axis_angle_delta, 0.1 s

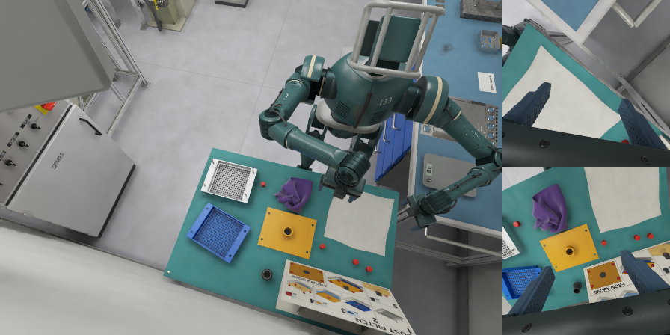R 476 -40 377, 0 0 -100, 12 99 0, 90. L 399 293 126, 0 0 -100, 89 45 0, 92. Base. Camera 817 -179 1251, -37 -16 -91, -28 96 -5

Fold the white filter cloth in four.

right position: 0.9 0.9 -5.6; rotation: 0.00 0.00 -1.00 15.0; gripper: 5.0
left position: 2.5 -0.8 -1.3; rotation: 0.00 0.00 -1.00 5.5; gripper: 5.2
base: 0.0 0.0 0.0
